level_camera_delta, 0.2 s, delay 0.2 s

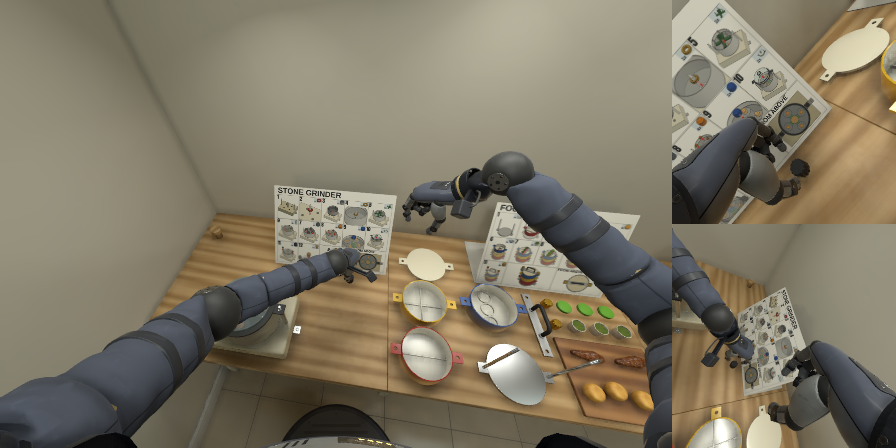R 200 454 402, 0 100 0, -71 0 70, 27, tips 14 18 124, 15 75 126, 6 44 74, -10 40 66, -22 39 60. L 51 765 451, 0 100 0, -41 0 -91, 26, tips 15 -19 125, 15 -76 125, 6 -43 74, -10 -40 66, -21 -39 60. Base. Head 0 49. Camera 831, 0 75 66, 100 0 0

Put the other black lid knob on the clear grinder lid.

R500500500500500500501t499499500i500500500m500500500r500500500l500500499 L501504501500500500501t500500500i500500500m500500500r500500500l500500500 B500500500 E499500
